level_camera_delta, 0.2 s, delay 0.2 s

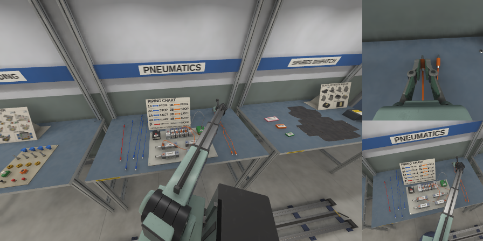R 371 800 1128, -10 65 76, 99 0 14, 10. Base. Camera 852, 0 65 76, 100 0 0

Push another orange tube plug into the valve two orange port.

R466440389473482494495
